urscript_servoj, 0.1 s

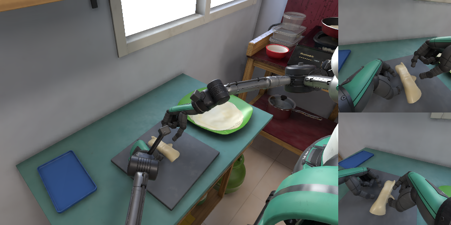R joints 66 42 -72 113 44 -55 82, 502 18 63, -7 54 -84, 100 5 -5, 15, tips 15 26 124, 16 67 125, 6 43 73, -10 40 64, -21 39 58. L joints 50 60 -62 116 51 -38 70, 502 91 30, -3 -61 -79, -100 1 3, 18, tips 15 -24 124, 15 -70 126, 6 -44 74, -10 -40 66, -21 -39 60. Torso joints 229. Base. Camera 150 411 611, 51 -57 -65, -74 -67 0
servoj([1.1459, 0.7277, -1.2510, 1.9737, 0.7615, -0.9568, 1.4275]) # right
rq_move(216) # right
set_thumb([0.015, 0.026, 0.124]) # right
set_index([0.016, 0.067, 0.125]) # right
set_middle([0.006, 0.043, 0.073]) # right
set_ring([-0.010, 0.040, 0.064]) # right
set_little([-0.021, 0.039, 0.058]) # right
servoj([0.8806, 1.0400, -1.0745, 2.0159, 0.8984, -0.6682, 1.2197]) # left
rq_move(208) # left
set_thumb([0.015, -0.024, 0.124]) # left
set_index([0.015, -0.070, 0.126]) # left
set_middle([0.006, -0.044, 0.074]) # left
set_ring([-0.010, -0.040, 0.066]) # left
set_little([-0.021, -0.039, 0.060]) # left
set_torso([0.229])
set_base([0.000, 0.000, 0.0000])

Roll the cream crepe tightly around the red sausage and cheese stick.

servoj([1.1463, 0.6810, -1.2785, 1.9628, 0.6772, -0.9870, 1.5303]) # right
rq_move(223) # right
set_middle([0.006, 0.044, 0.073]) # right
set_ring([-0.010, 0.040, 0.065]) # right
servoj([0.8801, 1.0397, -1.0748, 2.0150, 0.8985, -0.6672, 1.2193]) # left
rq_move(207) # left
set_index([0.015, -0.069, 0.125]) # left
set_middle([0.006, -0.044, 0.075]) # left
set_ring([-0.010, -0.040, 0.065]) # left
